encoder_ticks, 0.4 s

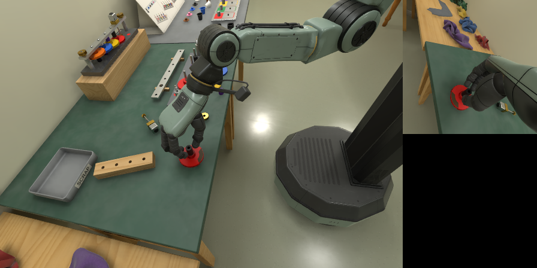R joints -32 22 84 8 -68 -12, 610 385 870, 3 4 -100, 72 69 5, 21, tips 20 37 148, 31 77 150, 8 77 150, -14 49 79. Torso joints 680. Base. Camera 450 665 1310, 24 -58 -78, -97 -20 -15
1685,2301,3008,2144,1278,1909,21,20,37,148,31,77,150,8,77,150,-14,49,79,680,0,0,2048

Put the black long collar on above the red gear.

1685,2300,3004,2144,1283,1909,15,19,41,148,31,73,150,8,72,150,-14,48,79,680,0,0,2048
